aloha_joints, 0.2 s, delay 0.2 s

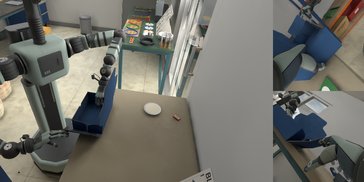R joints 95 69 35 101 -47 -32 -97, 475 -212 875, 40 70 -59, 29 51 81, 81, tips 13 -11 103, 17 85 106, 3 90 105, -11 90 103. L joints 112 57 56 133 33 8 -83, 385 118 833, 1 -2 -100, -48 88 -2, 18, tips 13 -23 105, 17 -54 104, 3 -53 104, -10 -50 102. Torso joints 655. Base. Camera 1037 -448 1628, -44 65 -62, 78 61 9
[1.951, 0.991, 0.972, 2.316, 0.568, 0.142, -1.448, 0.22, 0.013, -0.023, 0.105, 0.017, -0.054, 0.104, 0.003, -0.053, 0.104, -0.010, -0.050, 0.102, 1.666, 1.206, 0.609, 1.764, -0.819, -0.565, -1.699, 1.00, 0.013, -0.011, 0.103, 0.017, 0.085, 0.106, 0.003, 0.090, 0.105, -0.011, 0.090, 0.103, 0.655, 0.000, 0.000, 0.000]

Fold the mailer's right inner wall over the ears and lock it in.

[1.936, 0.980, 0.962, 2.307, 0.571, 0.150, -1.454, 0.04, 0.013, -0.031, 0.103, 0.017, -0.052, 0.104, 0.003, -0.053, 0.104, -0.010, -0.050, 0.102, 1.961, 1.106, 0.559, 1.804, -0.531, -0.703, -1.651, 1.00, 0.013, -0.011, 0.103, 0.018, 0.091, 0.104, 0.003, 0.089, 0.105, -0.011, 0.090, 0.103, 0.654, 0.000, 0.000, 0.000]
